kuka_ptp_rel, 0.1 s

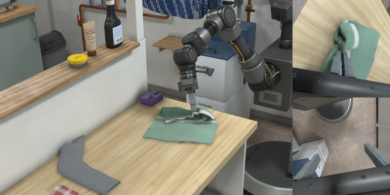R joints 159 -6 -121 67 66 107 -57, 313 51 207, 0 0 -100, 0 100 0, 110. L joints 156 17 97 91 0 56 122, 153 761 50, -34 27 -90, -31 87 38, 5. Torso joints 368. Camera -604 2133 879, 52 -73 -44, -82 -57 -4

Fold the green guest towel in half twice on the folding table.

R: PTP_REL {A1 -0.07, A2 0.01, A3 -0.04, A4 -0.03, A5 0.03, A6 0.01, A7 -0.03}
L: PTP_REL {A1 0.38, A2 0.95, A3 0.06, A4 -1.18, A5 0.35, A6 1.71, A7 -0.16}
L: GRIP(0.0)
